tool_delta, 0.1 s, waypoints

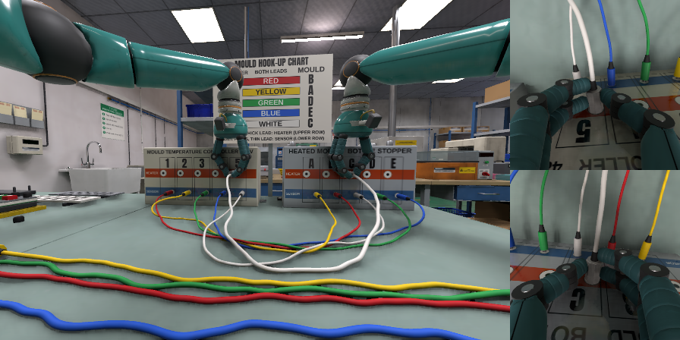R 241 26 431, 1 100 10, -100 2 -7, 9, tips 0 -16 145, 12 10 146, -12 11 146. L -64 25 458, 0 100 9, -97 -2 23, 9, tips 0 13 145, 12 -12 146, -12 -13 146. Base. Camera 128, 0 5 100, 100 0 0

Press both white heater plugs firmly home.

R498500500500500501491t500512495i500494496m500492496 L498498502500500500491t500489494i500507496m500508496 B500500500
